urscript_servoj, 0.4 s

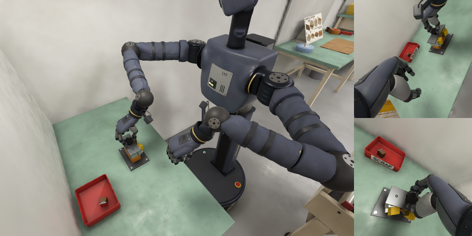R joints 96 30 -106 107 53 -77 97, 562 -93 118, 0 0 -100, 98 -20 0, 20, tips 14 30 123, 24 64 125, 4 65 124, -10 43 56, -22 42 51. L joints 83 62 -75 128 72 -68 35, 466 167 202, 0 0 -100, -84 54 0, 22, tips 15 -21 124, 16 -73 125, 7 -43 74, -10 -40 66, -22 -39 59. Torso joints 725. Base. Camera 688 466 737, -43 -60 -68, -81 59 -1
servoj([1.6705, 0.5242, -1.8560, 1.8676, 0.9192, -1.3511, 1.6934]) # right
rq_move(203) # right
set_thumb([0.014, 0.030, 0.123]) # right
set_index([0.024, 0.064, 0.125]) # right
set_middle([0.004, 0.065, 0.124]) # right
set_ring([-0.010, 0.043, 0.056]) # right
set_little([-0.022, 0.042, 0.051]) # right
servoj([1.4420, 1.0746, -1.3060, 2.2312, 1.2489, -1.1913, 0.6188]) # left
rq_move(195) # left
set_thumb([0.015, -0.021, 0.124]) # left
set_index([0.016, -0.073, 0.125]) # left
set_middle([0.007, -0.043, 0.074]) # left
set_ring([-0.010, -0.040, 0.066]) # left
set_little([-0.022, -0.039, 0.059]) # left
set_torso([0.725])
set_base([0.000, 0.000, 0.0000])

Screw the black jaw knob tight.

servoj([1.6543, 0.4521, -1.8400, 1.8145, 0.9562, -1.5042, 1.8885]) # right
rq_move(241) # right
set_thumb([0.020, 0.062, 0.109]) # right
set_index([0.020, 0.044, 0.117]) # right
set_middle([0.005, 0.053, 0.119]) # right
set_ring([-0.011, 0.043, 0.056]) # right
set_little([-0.021, 0.041, 0.051]) # right
servoj([1.4367, 1.0751, -1.3092, 2.2332, 1.2412, -1.1872, 0.6212]) # left
rq_move(196) # left
set_middle([0.007, -0.044, 0.073]) # left
set_ring([-0.010, -0.041, 0.065]) # left
set_little([-0.021, -0.039, 0.058]) # left
set_torso([0.727])
set_base([0.000, 0.000, 0.0002])
